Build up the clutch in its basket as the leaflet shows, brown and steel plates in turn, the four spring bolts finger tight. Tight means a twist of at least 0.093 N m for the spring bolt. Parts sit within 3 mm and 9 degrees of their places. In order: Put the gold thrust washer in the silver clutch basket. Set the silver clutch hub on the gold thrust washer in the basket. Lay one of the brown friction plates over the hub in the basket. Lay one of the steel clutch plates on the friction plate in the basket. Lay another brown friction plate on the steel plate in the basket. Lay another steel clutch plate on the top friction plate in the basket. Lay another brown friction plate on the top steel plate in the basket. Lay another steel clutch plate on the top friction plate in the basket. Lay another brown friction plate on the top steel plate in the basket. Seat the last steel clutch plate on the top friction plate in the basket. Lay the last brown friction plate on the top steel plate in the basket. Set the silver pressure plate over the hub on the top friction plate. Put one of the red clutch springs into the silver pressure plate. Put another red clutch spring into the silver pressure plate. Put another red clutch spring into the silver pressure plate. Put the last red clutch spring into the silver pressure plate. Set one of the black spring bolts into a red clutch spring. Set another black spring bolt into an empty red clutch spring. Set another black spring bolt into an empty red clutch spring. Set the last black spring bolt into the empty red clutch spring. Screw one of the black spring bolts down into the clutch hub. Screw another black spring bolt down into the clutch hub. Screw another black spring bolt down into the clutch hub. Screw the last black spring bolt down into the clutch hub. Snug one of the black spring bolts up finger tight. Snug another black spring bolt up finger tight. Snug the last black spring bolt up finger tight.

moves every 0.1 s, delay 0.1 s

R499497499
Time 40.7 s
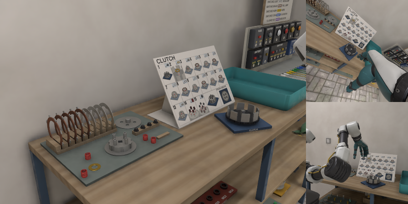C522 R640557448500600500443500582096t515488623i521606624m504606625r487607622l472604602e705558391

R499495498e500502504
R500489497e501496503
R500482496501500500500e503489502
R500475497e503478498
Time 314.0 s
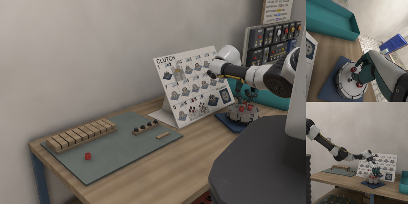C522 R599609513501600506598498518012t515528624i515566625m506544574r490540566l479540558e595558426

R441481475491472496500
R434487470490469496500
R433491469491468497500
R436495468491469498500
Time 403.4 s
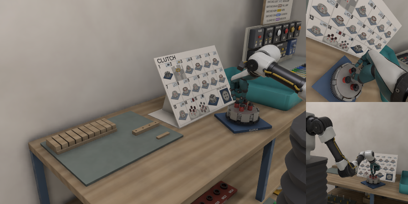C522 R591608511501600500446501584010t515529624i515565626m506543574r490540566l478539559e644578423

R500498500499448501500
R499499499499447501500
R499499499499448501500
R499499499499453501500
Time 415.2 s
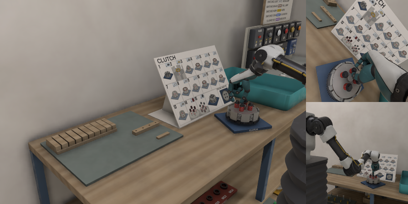C522 R591609511501600501412501548010t515529624i515564625m507544574r490540566l479539559e651572432

R500499499499452501500
R499498499499459501500
R499498498499475500500
R499497498499490500500
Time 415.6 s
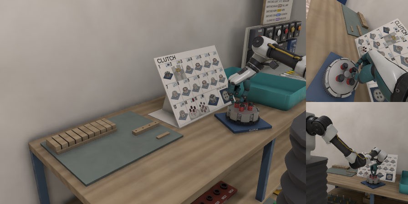C522 R591610511500600501400500491010t515529624i515564625m507543574r490540566l479539559e643563444

hold
hold
hold
hold
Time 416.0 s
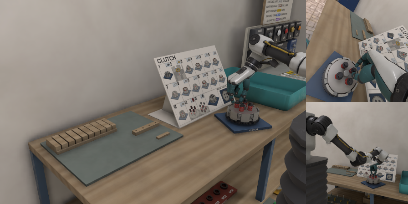C522 R591610511500600500403500476010t515529624i515564625m507543574r490540566l479539559e641561445

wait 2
R500498498
R500499498500499500500t500505500i500495500
R501499498500498500500
Rt500505500i501495500
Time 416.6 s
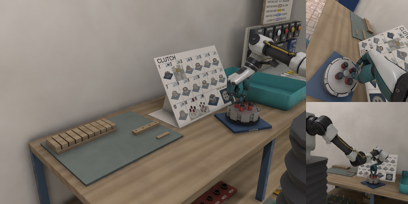C522 R591610511500600500403500475008t515530624i515563625m507543574r490540566l479539559e640561445

Rt500499500i501495500
Rt500505498i500495498
Rt501509497i501493497m500500498r500500499l500500499
Rt501510498i501493498m500500497r500501498l500501498
Ri501493498r500500497l501500497
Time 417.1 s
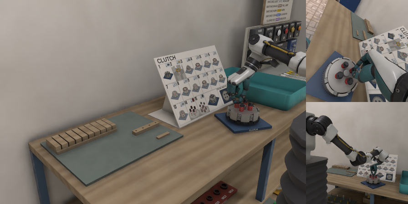C522 R591610511500600500403500474002t515533624i516557625m507543574r490540566l479539559e640560446

Rt500510497i501492497m500500497r500500497l501500497
Rt501511497i502490497m500500497r500500497l500500498
R500501499t501512496i502489496l500501498
R500503499t501513496i502488496m500500498r500501498
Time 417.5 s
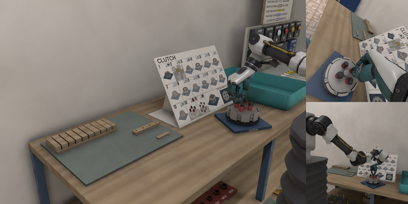C522 R591610511500600500403500474001t515534624i516557625m507544570r490540562l479539556e640560446

R500504498t501514495i502487495m500501498l500501498
R501505498t501515495i502486495m500501498r500501498
Rt502517494i503485494m500500498
hold
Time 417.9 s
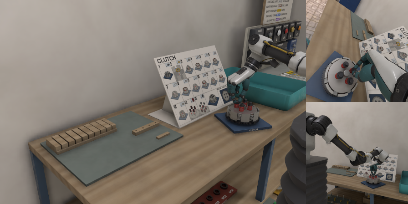C522 R591610511500600500403500474001t515535624i516557625m507544567r490541560l478541554e640560446

Rt502519493i503483493m500500498r500501499l500500499
R501505498
Rt502521492i503481492r499501498l500501499
R501505498500503499500
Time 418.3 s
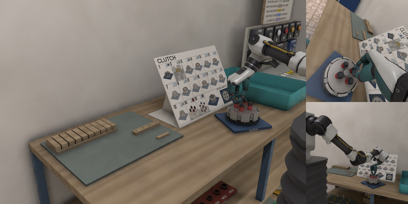C522 R591610511499600500403499474000t515535624i516557625m507544565r490542558l478541553e640560446

R501505498500512499500t502522491i503480491m500500498l500501499
R502505497500519499500
R502506497500522499500
R502505497500522499500t507521492i497481491r500501499l501500499
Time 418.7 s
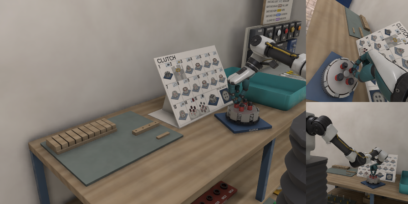C522 R591610511500600500401500488000t513536623i523555624m507545563r489543557l478542552e643563443

R502505497499523499500
R503505498500523500500t511521492
R502505499500523499500i503482492
R502505499500523499500
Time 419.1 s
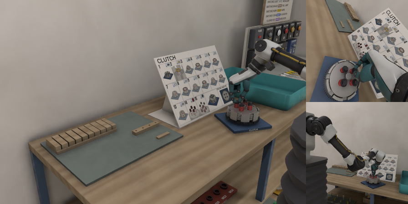C522 R591610511499600500402499519000t511536624i516556624m507544563r490543556l478542551e650568438

R501506498499523499500
R501506497499519499500t509521492i496480490
R501505496500511499500t510520492i495479490
hold
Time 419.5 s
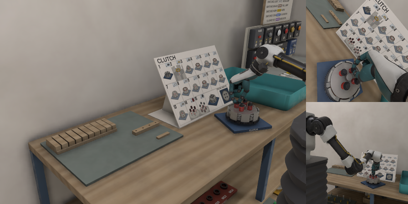C522 R591610512499600500412499547000t512538623i524555625m507544563r490543556l478542551e652572433

Rt513522491i501481491
R501506499499500499500i503482493
hold
hold
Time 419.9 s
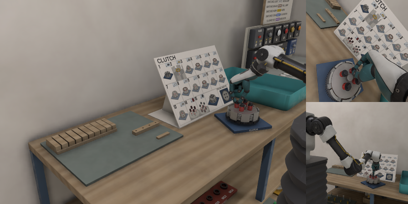C522 R592610511499600501413499550000t516535624i516556625m507544563r490543556l478542551e652572432

R500506497499509499500t506522491
R500506497499517500500
R500506497499522500500
R500506497499523499500
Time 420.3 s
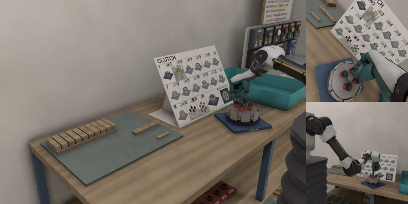C522 R592610511499600501419499559000t518536624i516557625m507544563r490543556l478542551e651574430

R500506497499523499500
R500506497499523499500
R500506497499523500500
R500506497499523500500t505521492i504481492
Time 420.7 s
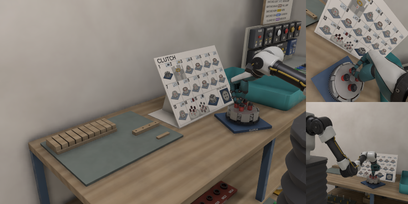C522 R592610511499600501441499581000t518536624i516557625m507544563r490543556l478542551e647577425

R500506497499523499500
R500506497499522499500t504521492i502480491
R498506497499514499500i497478489
hold
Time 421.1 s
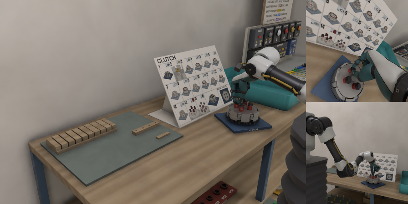C522 R592610512499600501469499595000t518536624i524556625m507544563r490543556l478542551e641579421

R500506497499501499500t508521491i499479490
Rt510522491i503482492
R501506498
R500506498499504500500i502481491
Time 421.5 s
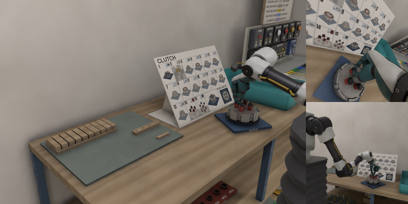C522 R592610511500600501474499596000t516536624i518556625m507544563r490543556l478542551e640580421

R499506497499512500500t505522491i497478489
R497506496499519500500i494477488
R497505497499522499500t507521491
R500506498499523499500t511521491i499479490
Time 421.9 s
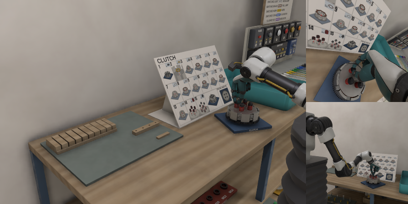C522 R592610511499600501487499599000t515537623i521556625m507544563r490543556l478542551e636580420

R501506498499523499500t512522491i501481492
R501506497499523499500
R501506497499523500500t509523491i503483493
R500506497499523500500
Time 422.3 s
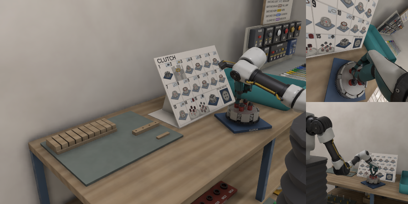C522 R592610511499600501519499598000t519535624i516556625m507544563r490543556l478542551e628579419

R499506498499523499500t505522492
R499506498499520499500
hold
hold
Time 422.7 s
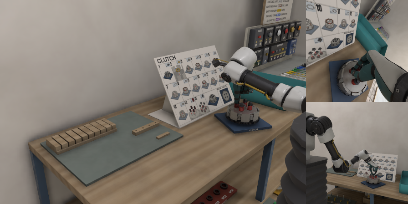C522 R592610511500600501544499590000t520535624i516556625m507544563r490543556l478542551e621577421

Rt504522491i503482493
hold
R500506498499502500500
R500506497499509500500
R500506497499517500500
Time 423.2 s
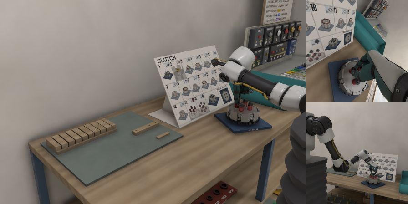C522 R592610511499600501550499587000t519535624i516556625m507544563r490543556l478542551e621577421

R499506497499521499500t503522491i503482492
R499506498499523499500
R500506498499523500500
R500506497499523500500
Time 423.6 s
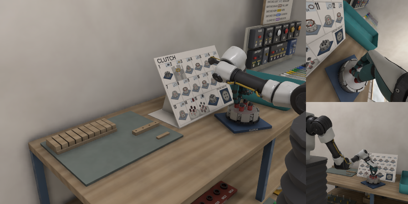C522 R592610511500600501573499568000t518535624i516556625m507544563r490543556l478542551e615573424

R500506497499523500500
R500506497499523500500
R500506497499523500500
R500506497498522500500
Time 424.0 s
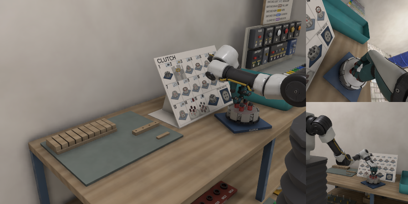C522 R592610511500600502590500543000t517535624i516556625m507544563r490543556l478542551e609567428

R500506497498515500500
R500506497499507500500
hold
hold
